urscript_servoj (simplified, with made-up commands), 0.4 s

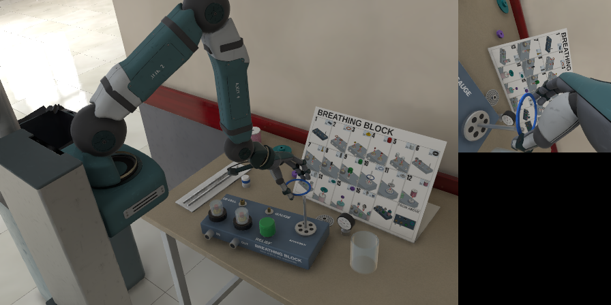R joints 24 48 132 -50 -43, 480 -202 197, 13 -51 -85, 99 16 5, 72, tips 16 4 125, 21 91 125, 4 90 125. Torso joints 871. Base. Camera -354 -816 996, 58 61 -54, 66 -74 -12
servoj([0.4224, 0.8439, 2.3100, -0.8765, -0.7538])
rq_move(65)
set_thumb([0.016, 0.004, 0.125])
set_index([0.021, 0.091, 0.125])
set_middle([0.004, 0.090, 0.125])
set_torso([0.871])
set_base([0.000, 0.000, 0.0000])

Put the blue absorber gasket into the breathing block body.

servoj([0.4815, 1.0125, 2.2122, -0.9539, -0.7663])
rq_move(66)
set_thumb([0.015, 0.004, 0.125])
set_index([0.021, 0.090, 0.125])
